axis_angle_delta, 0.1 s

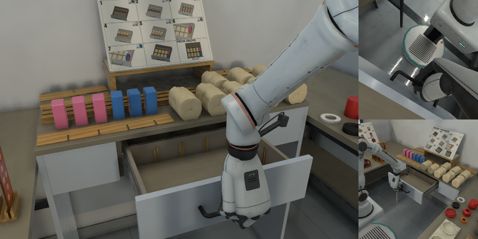R 489 7 42, 57 0 -82, -82 0 -57, 0, tips 23 65 174, 34 80 178, 9 75 177, -14 61 79, -31 60 72. Base. Camera -25 335 583, 85 -29 -44, -34 -94 -1

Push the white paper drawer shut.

position: 2.3 0.0 0.3; rotation: -0.39 -0.31 0.87 0.2; thumb: 0.0 0.8 -0.3; index: -0.2 -1.1 -0.4; middle: -0.1 -0.7 -0.3; ring: 0.0 0.0 0.0; little: 0.1 0.0 0.0
